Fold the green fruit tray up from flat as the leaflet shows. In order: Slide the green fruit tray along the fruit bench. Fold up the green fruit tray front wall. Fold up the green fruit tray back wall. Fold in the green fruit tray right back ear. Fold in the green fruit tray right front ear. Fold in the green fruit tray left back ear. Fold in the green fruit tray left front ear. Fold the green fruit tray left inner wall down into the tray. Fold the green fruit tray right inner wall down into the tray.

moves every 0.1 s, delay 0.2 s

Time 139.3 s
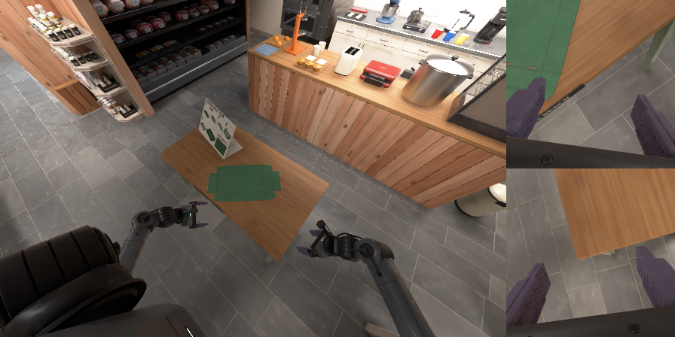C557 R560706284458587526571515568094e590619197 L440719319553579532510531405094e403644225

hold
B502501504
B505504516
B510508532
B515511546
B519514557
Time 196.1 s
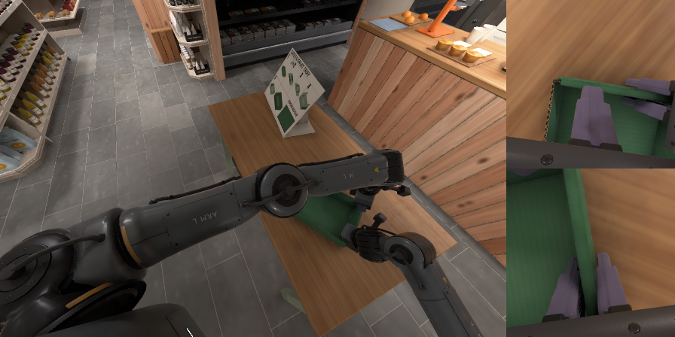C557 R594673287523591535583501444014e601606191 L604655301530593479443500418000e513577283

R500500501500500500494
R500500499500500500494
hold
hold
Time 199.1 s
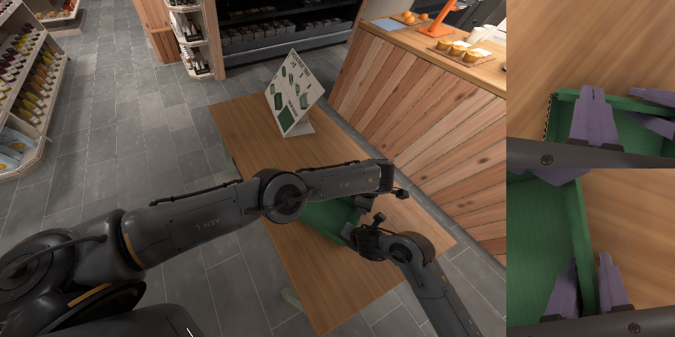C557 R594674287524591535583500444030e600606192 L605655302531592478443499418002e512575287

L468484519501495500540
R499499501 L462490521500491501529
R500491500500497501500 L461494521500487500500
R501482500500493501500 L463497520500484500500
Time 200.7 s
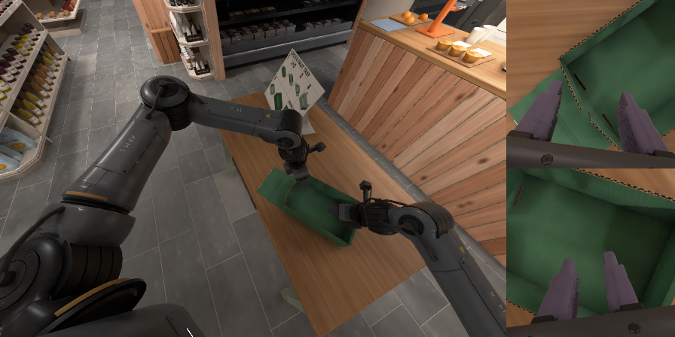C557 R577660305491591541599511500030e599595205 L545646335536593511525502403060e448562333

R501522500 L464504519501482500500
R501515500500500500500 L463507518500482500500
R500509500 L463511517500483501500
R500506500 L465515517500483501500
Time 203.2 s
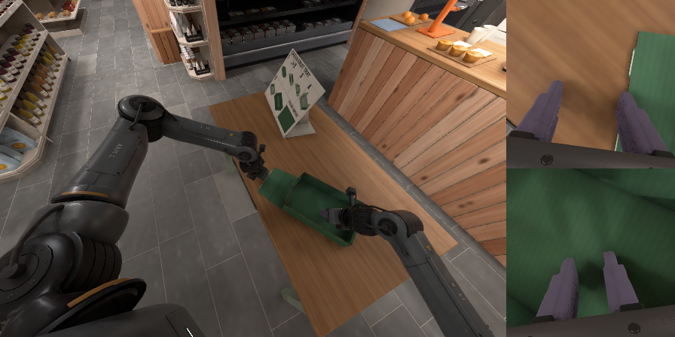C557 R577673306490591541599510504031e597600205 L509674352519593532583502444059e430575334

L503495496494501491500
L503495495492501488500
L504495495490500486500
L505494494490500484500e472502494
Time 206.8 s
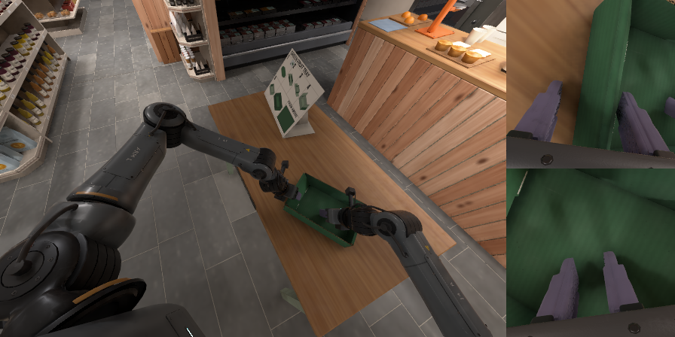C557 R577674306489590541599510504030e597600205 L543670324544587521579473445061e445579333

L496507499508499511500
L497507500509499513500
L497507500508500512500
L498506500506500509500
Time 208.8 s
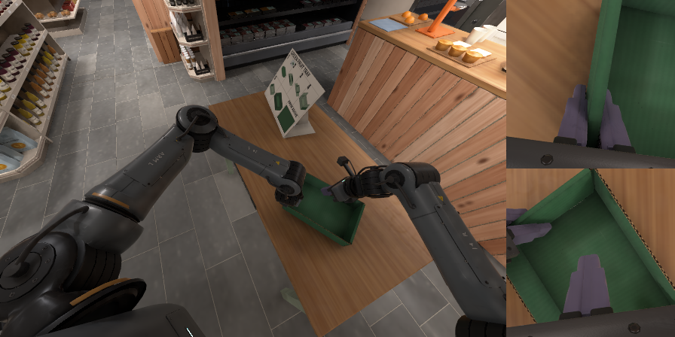C557 R566650324473592529579503561000e586580229 L542673324524591535583500444013e465578329

R481503524500486498500
R485505518500489498500e452491528
R488509514500491499500e452497523 Le500497499
R490506513501492499500e452504518
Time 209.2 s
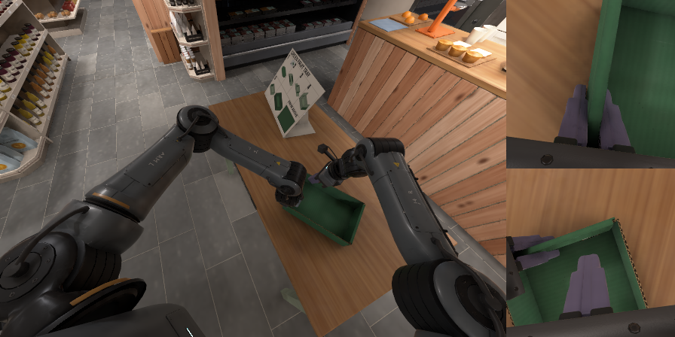C557 R558651333470592524566502575000e564575245 L541673324524590535583501444013e465578329

R490505513501492498500e466506511
R492507509501494498500e485505504
R496506503500497499500e496503501
hold
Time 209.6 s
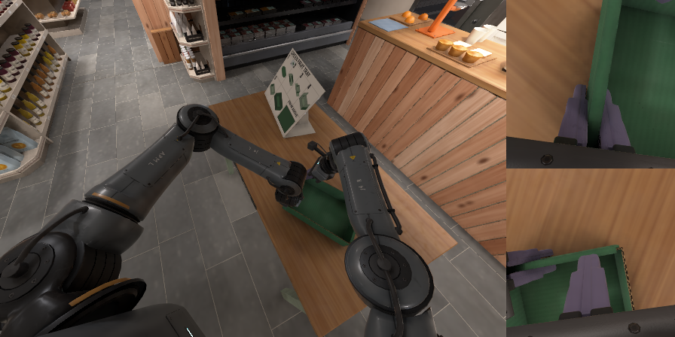C557 R553655338469593521556500583000e550577250 L541673324524591535583501444013e465577329

hold
hold
hold
hold
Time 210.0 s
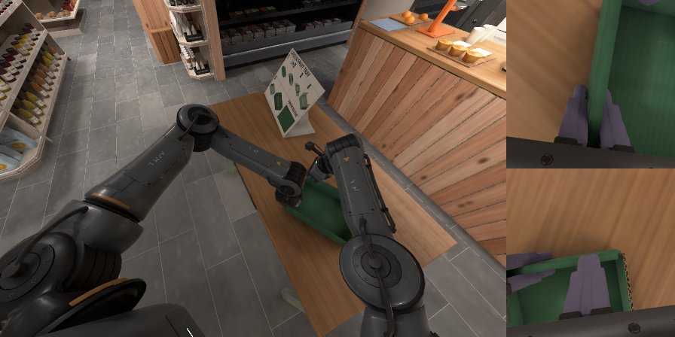C557 R553655339469593521556500583000e550577250 L542673324524591535583500444013e465577329

L501500500
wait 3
R498506502 L500500500500500500508
R497511503
R497511502e500505499
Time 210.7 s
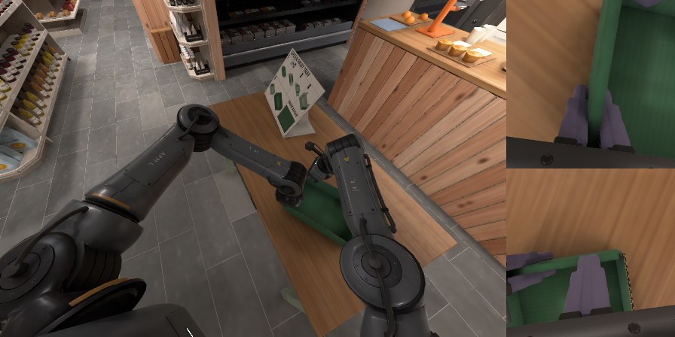C557 R553656339469593521556500583000e549577250 L542673324524591535583501444013e466577329

R500509500e504502499
R502509499e505502498
R501510499e504503498
R501512498e504504498 L500499500500500500508
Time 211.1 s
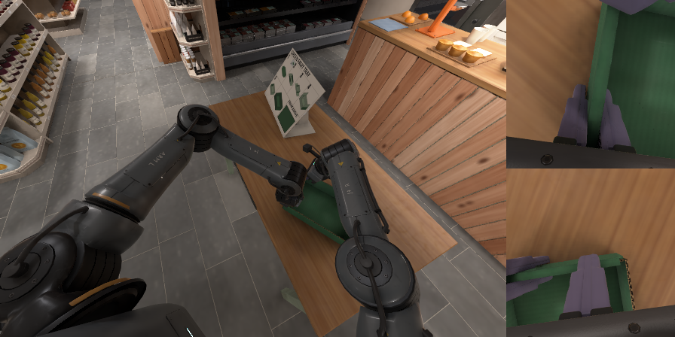C557 R552659339469593521556500583000e550579250 L542674324523591535583500444014e466577329

R501513498e504504497
R501514498e502505499
R501514498e500506499
Re501505499
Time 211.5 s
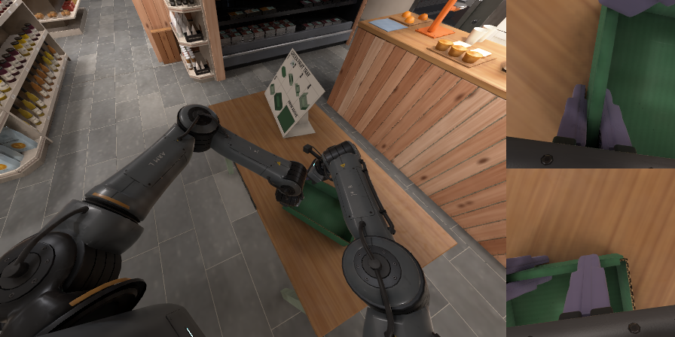C557 R553660339468592521556500583000e552578249 L542673324523591535582501443014e465577329

hold
hold
R501507498500501498540 L500498500500500500526
R502498497500502498540
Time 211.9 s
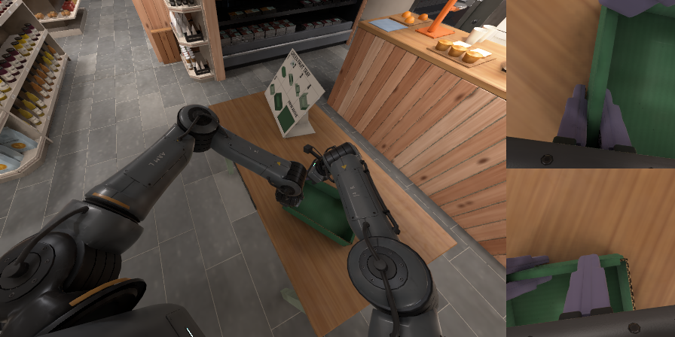C557 R553660339468592521556500583000e553577249 L542674324524591535582500443014e465578329

R505484495500505499540
R509469493500510500540
R514461486500513500540
R517460477500515500531 L500499499
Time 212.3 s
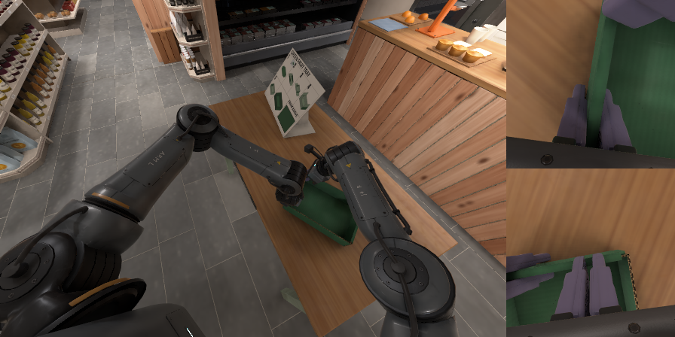C557 R554655338470592523561500580022e562569246 L542673324524591535582500443028e465577329

R520467468501515500500 L499492499
R522476461501515501500 L500481499500501500500
R522483457501516501500e547486451 L500469500500503500500
R523488455500516501500e540490451 L499460501500504500500
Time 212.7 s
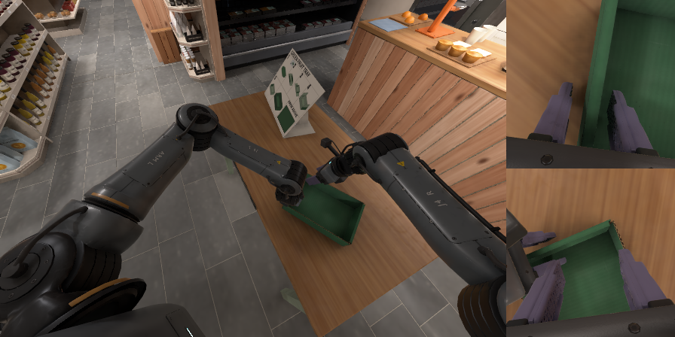C557 R563639324477592532579499561060e586558229 L542669324524591535582500443040e465575329

R522491454500515501500 L495456501500504500500
R522491454500515501500 L490456501500504500500e485472504
R523490454500516501500 L479461502500503501500e477466504
R523490455500516501500 L469468504500503501500e466470505
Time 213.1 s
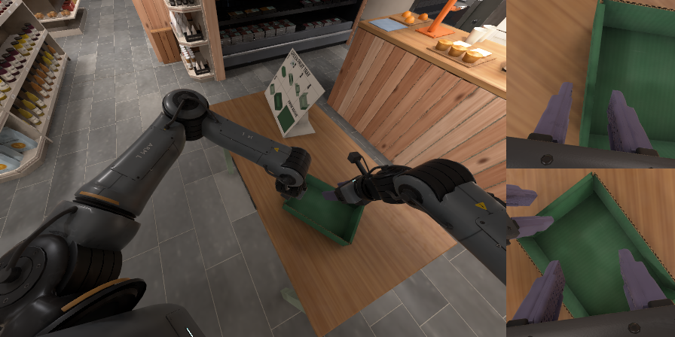C557 R572634307484591537590499543060e602555207 L540652324526590534579500439040e459564331

R522490456501515501500 L463474504500504500500e458481505
R520491458501514501500 L460477504500504500500e456481502
R517493466500511501500 L461478504500504501500e456478499
R512495477499508501500 L465480504500503501500
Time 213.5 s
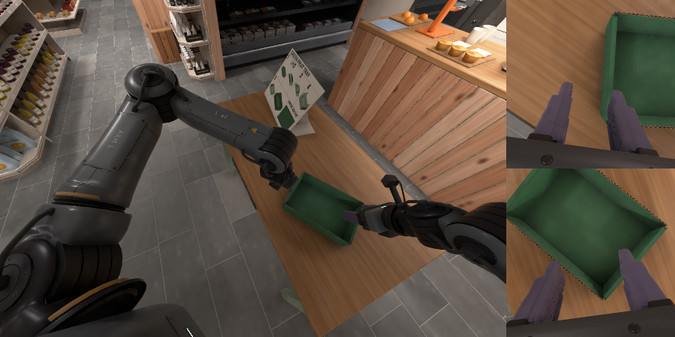C557 R582629287492590542598499520060e609554186 L527638326528590532575500434040e441553333

R506498489499504500500 L472485504499502500500
L481490503499502500500
R500501500500500500500 L490495501
hold
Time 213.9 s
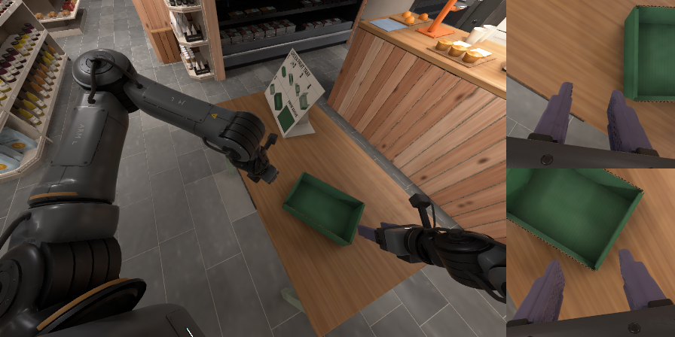C557 R587627279496591542599500510060e610554179 L512630327530591530572500431040e426550332

hold
hold
L500500501
R500500500
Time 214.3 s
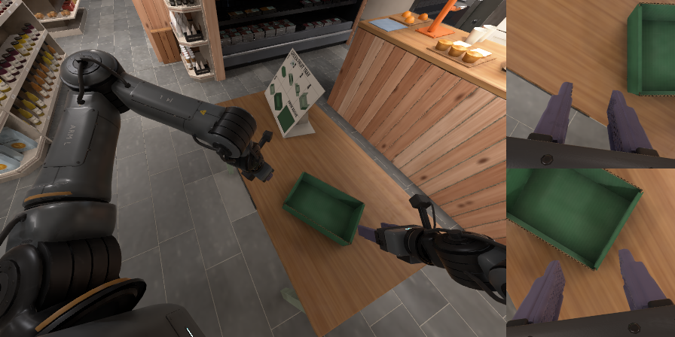C557 R587627279496590542599500510060e610554179 L511630327529591530572500430040e425549332

L500500500
hold
hold
hold
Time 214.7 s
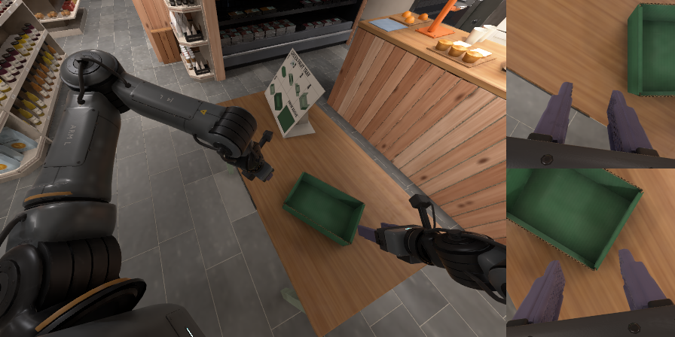C557 R587627279496591542599500510060e610554179 L511630327529591530572500430040e425549332

hold
hold
hold
hold
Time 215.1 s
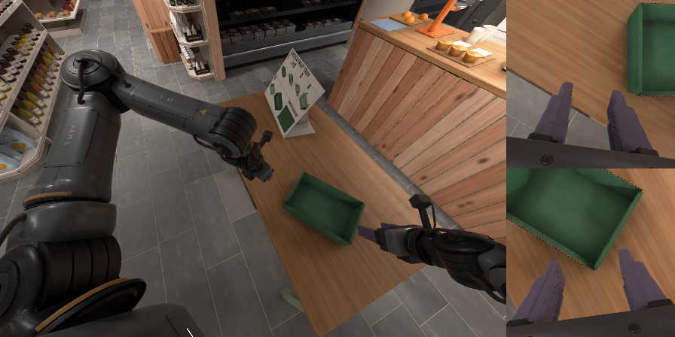C557 R587627279496591542599500510060e610554179 L511630327529591530572500430040e425549332

hold
hold
hold
hold
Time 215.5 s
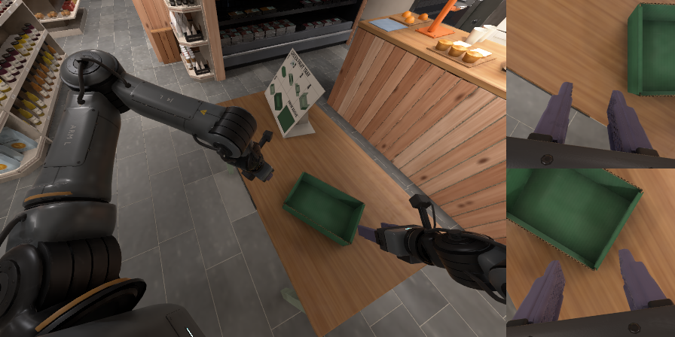C557 R587627279496591542599500510060e610554179 L511630327529591530572500430040e425549332

done
